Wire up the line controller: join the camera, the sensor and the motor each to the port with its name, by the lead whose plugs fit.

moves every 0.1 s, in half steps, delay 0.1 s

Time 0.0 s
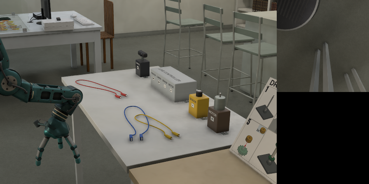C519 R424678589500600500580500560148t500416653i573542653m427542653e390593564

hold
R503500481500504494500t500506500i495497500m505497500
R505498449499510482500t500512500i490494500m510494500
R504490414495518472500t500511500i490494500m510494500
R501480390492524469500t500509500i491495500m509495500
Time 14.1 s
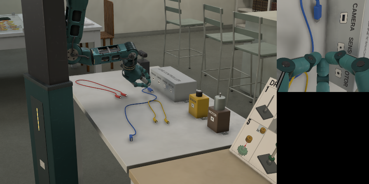C519 R509646711558571539581444483001t500488654i511506653m499501650e430594660

R486490487471522524500i494497499
R491492490478516518500i493496499
R495496495488508509500t500513494i488493493m507496496
Rt500522488i478487485m517490488
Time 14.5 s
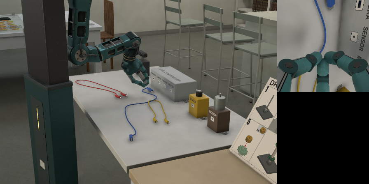C519 R507644709551583520586452482000t500490655i509505655m498501651e436595661

Rt500526484i473484478m522487482
R500500500t500526484i472484478m523487481
Rt500527483i472484477m524486480
Rt500528481i470483474m526485477
Ri470483475
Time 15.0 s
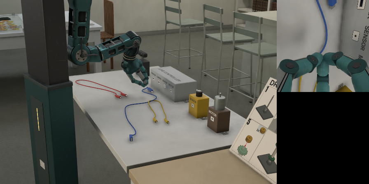C519 R507644708551583520586452482000t500492654i508505653m498501651e436595661

Rt500529481i470482474
R501500502498500501500t500529481i469482473m527484476
R508506523485500500500t500522485i476486480m520489483
R518512551469500500500t500512493i486492491m508495494
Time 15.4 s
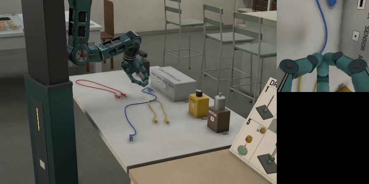C519 R507645709551584519586452482000t500492654i508504653m499501651e438595662

R527516584451502497500t500497498i502501499m492504501
R528516602440504491500t500490498i508505499m486508502
R523514601441504489500t500487499i512507499m482511502
R515510585447502489500t500488500
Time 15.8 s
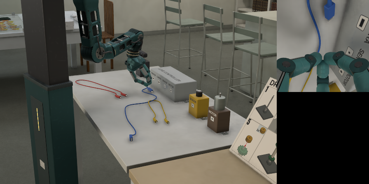C519 R512648725555582487583444500009t500486652i511507652m490506651e458593684

R505508565453498496500
R500506548458494507500t500497500
R503506528466490526500
R508506514472486543500
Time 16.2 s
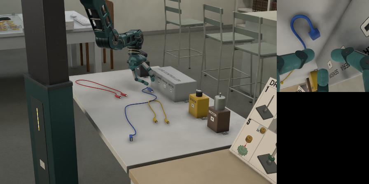C519 R514649738556574463583447520031t500476653i520512652m479512652e468582708

R508512506484488540500
R505518505495494526500
R500516500
hold
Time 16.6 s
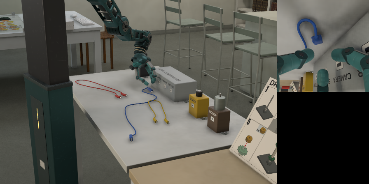C519 R515652739541581458590470530031t500476653i520512652m479512652e476573717

hold
hold
R502508493505494511500
R505516486508490521500
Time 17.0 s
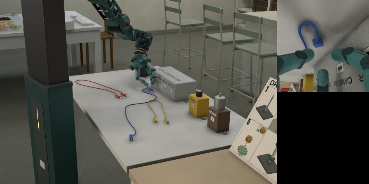C519 R515652739541581458591470530031t500476653i520512652m479512652e477574716

R505520482509488525500
R504518484508490523500
R500522492506494513500
R498526501t500503500i498499500m502499500
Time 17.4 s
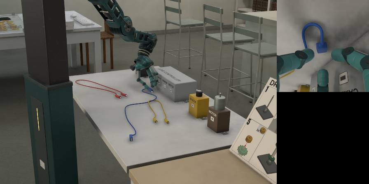C519 R515656736529590466592483536031t500476653i520512652m479512652e480574714

R497518505t500505500i493496500m507496500
R499506504500500500500t500505500i494497500m508495500
Rt500505500m504498500
Rt500505500i496498500m504498500
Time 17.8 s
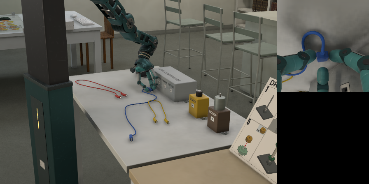C519 R515660736529590467592484536022t500480653i516509652m484509652e481571716

Rt500505498i494496497m505497497
Rt500513493i482490489m517490490
Rt500521487i473485480m524486482
Rt500519489i477487484m517490487
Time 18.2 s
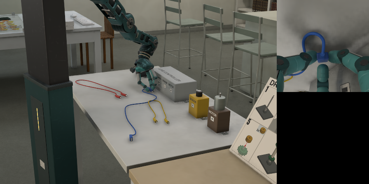C519 R515659736529590467592484536009t500483652i513508651m495503647e481571716

Ri478487486m510494494
R498498499t500514493i484491491m503498500
Rt500515492i483490490m503498499
R500498500t500516492i482489489m504498498
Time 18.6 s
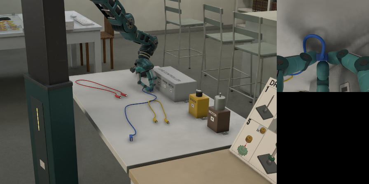C519 R515659736529590467592483536007t500483652i513508651m497502646e481572715

R500496500t500514493i484489490m502499499
R500494500i485489491m501499500
R499492498i485489491
R500486500498500499500i486489491m500499500
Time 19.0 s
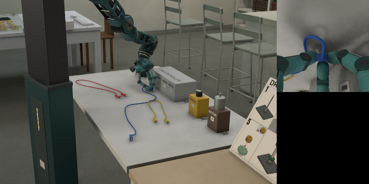C519 R515658736529590467592484536007t500483652i513508651m497502646e480573714

R494478500486494485500t500513493i486489491
R487470497473490470500i486489491
R482468496468488465500t501514493i485488490
R483470498471488469500t501514493i486488490
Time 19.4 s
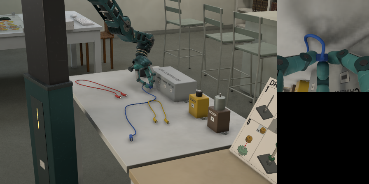C519 R514653735542580458587476543007t500483652i513508651m497502647e474575717

R490482501482492480500t501514493i486488490
R496494499t501514493i486487490
Rt501515492i485487489m501499499
Rt501515492i485486489m502499499
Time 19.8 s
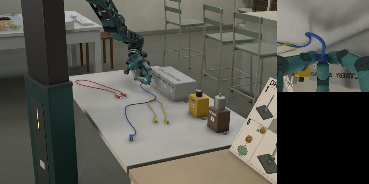C519 R512650735553570452582471549007t500483652i513507651m497502647e471574719

Rt501516492i485486489m502498499
Rt501516491i484485488m503498498
Rt501517491i483484488m503498498
Rt501517490i483484487m503498498
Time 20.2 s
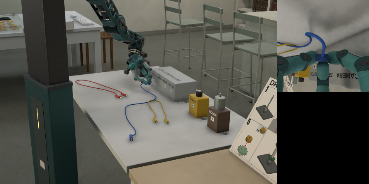C519 R512650735553570452582471549007t500483652i513507651m497502647e471574719

Rt501517490i483484487
Rt501517491i483484487
Rt501518490i482483486m503497498
Rt501519490i481482485m504497498
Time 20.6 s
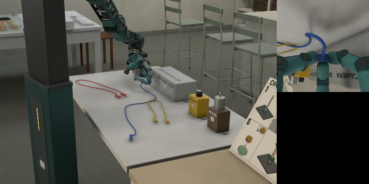C519 R512650735553570452582471549007t500483651i513507651m497502646e471574719

R501504502498494494500t501519490i481482485
R502508506500482485500t501519490i481482485m504497498
R502510506503466479500t501519490i481482485m503497498
R503506505503452474500t501519489i481482485m503498498
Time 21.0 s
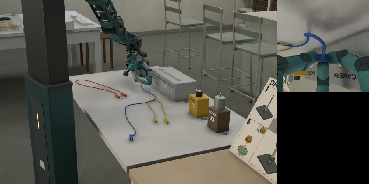C519 R513651737564565460573464559007t500483652i513507651m497502647e466578716

R500496500504442476500t501520489i480481484m503497498
R495484497504440482500t501521487i479480482m505496496
R491474490501440487500t501521488i479480482m505497497
R489464489498438492500t501520488i480481483m504497497
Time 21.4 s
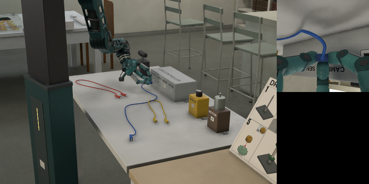C519 R513648737583556493538455581006t500484651i513507651m497502647e454591695

R486456485495436495500t501521488i479480482m505496496
R484450486493436496500t501521488i479480482m505496497
R493462489493448498500t501521488i479480482m505496497
R508490498495468497500t501521488i479480482m504497497
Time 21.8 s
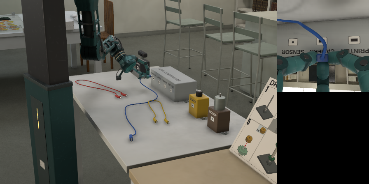C519 R510639735579555526499459591006t500484651i513507651m498501647e448596673

R516508504499486498500t501521488i479479482m504497497
Rt501521488i479479482m503497497
Rt501521488i479479482m503497498
R500500500t501521488i480479482m503498498
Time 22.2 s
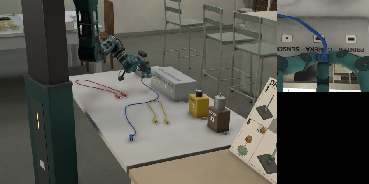C519 R512640736578555530493459591006t500484651i513507651m498501646e447596671

Rt501521488i479479482
R503512497499500498500t502521488i479479482
R509532495501498496500t502521488i479479482m502498498
R514542496502498493500t502521488i479479482m502498499
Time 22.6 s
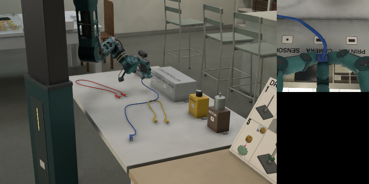C519 R513643735579553531492459591006t500484651i513507651m497501647e447596671

R517538495502500493500t502521488i480479482m502498499
R518526499503500495500t502521488i479478482m502498499
R519516503t502521488i479478482m502498499
R518508504t502521488i480478482m501498499
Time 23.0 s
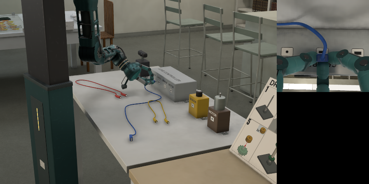C519 R516648735581550532490458590006t500484651i513507651m498501647e448596672

R514504505499500498500t502521488i480478482m501499499
R509502504t502521488i480478482m501499500
R505500503t502521488i480478482m500499500
R502498501t502521488i480478482m500499500
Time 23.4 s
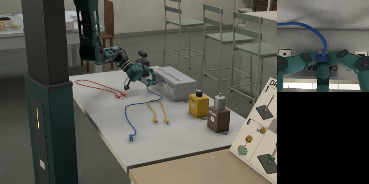C519 R519649736581549532490458590006t500484651i513507651m497502647e449595674

R502498501t502521488i480478482m500499500
R505498503t502521488i480478482m500499500
R507500502t502521488i480478482m500499500
R507500502t502525484i475475476m503497498
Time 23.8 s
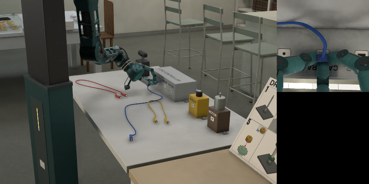C519 R519649736581549532490458590006t500484651i513507651m497502647e449595675

R509500504t502526483i475475475m504497497
Rt502524485i476476477m504497497
R511500503t502524486i477476478
R512500505t502524486i477475478m503497498
R514498505t502524485i477475478m503497498
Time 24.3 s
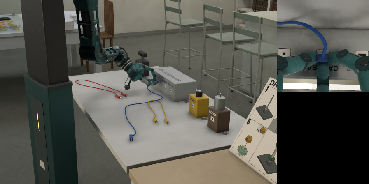C519 R520649736581549532490458590006t500484651i513507650m497501646e449595675

R516500506t502524486i477475478m503497499
R519500507t502524486i477475478m502498499
R521500509t502524486i477475478m502498499
R525500510502500499500t502524486i477475478m502498499
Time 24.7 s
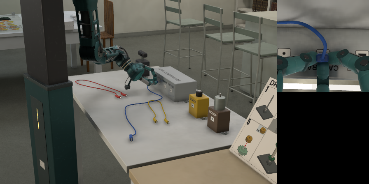C519 R520649736581550532490458590006t500484651i513507650m497501647e449595675

R528500511t500522487i473484480m516491485
R533500514
R535502515
Rm509495494
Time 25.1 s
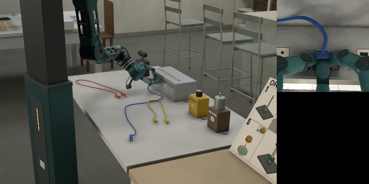C519 R522649737580550532490458590008t500486649i512507650m508495637e450595677

R519500507t500520489m502499500
Rm498501504
hold
R510498508m500500501
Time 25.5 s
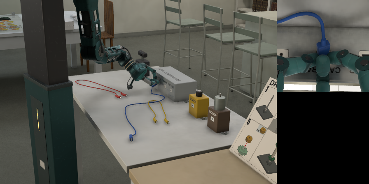C519 R523649737580550532490458590010t500487649i513507651m510494637e450595677

R505498505
R499500502500500500500
R492502500499500504500
R484504496497500511500
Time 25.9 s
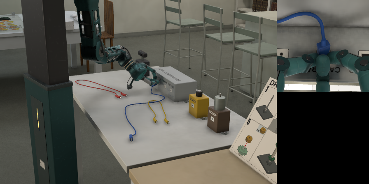C519 R522649737580551532491458590010t500488649i513508651m510494637e450595676

R479506491494500516500
R477506490493500519500
R477508490495500518500
R481506491496500516500
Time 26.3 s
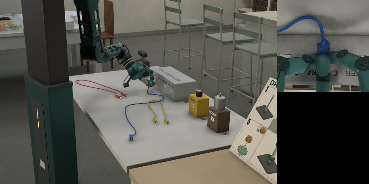C519 R517651735573562529496461592010t500488649i513508652m510494637e450595675

R486504493495500514500
R491502496496500509500
hold
hold
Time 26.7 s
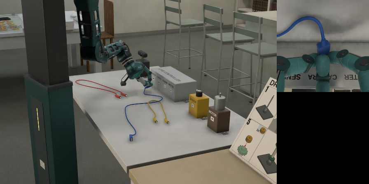C519 R515652734568567528498463593010t500488649i513508652m510494637e449595675

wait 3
R502498501
hold
R502500499
hold
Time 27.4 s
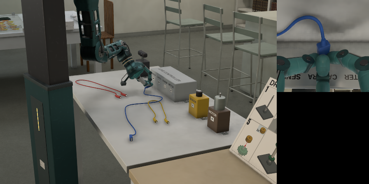C519 R515652734569567528498463593010t500488649i513508652m510494637e450595675

hold
R498506499500502515500
R495514497500506529500
R495516497498508540500
R495516497496510540500
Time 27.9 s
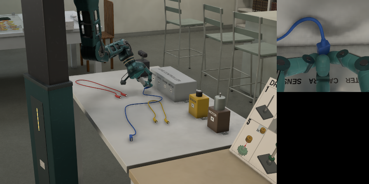C519 R514653734562574527504463593010t500488649i513508652m510494637e451595676

R497514497497508536500
R498514499500506529500
R498514499500504516500
R498514499
